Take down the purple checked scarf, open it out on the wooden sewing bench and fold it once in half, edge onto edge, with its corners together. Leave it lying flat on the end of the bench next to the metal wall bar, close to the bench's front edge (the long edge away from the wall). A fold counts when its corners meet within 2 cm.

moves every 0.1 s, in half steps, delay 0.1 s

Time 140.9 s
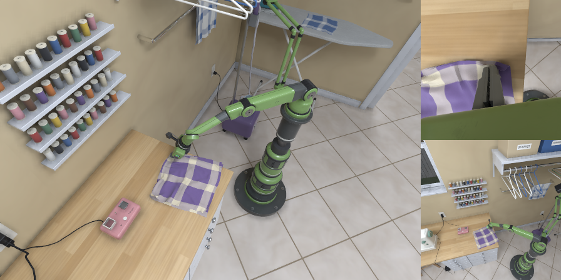C551 R459775444455589508517500598001

hold
hold
hold
R504500498500500500525
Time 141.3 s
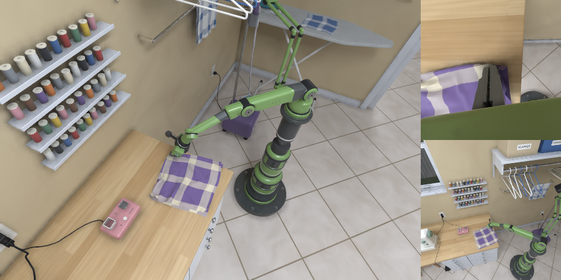C551 R458775445454588509518500598001

R506502498
hold
R502500499
hold
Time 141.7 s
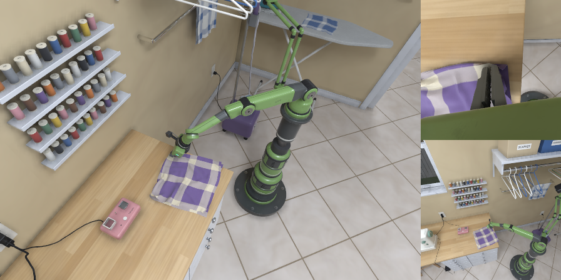C551 R459775445454588509518500598016

hold
R500500500
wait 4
R502488499
R505472496
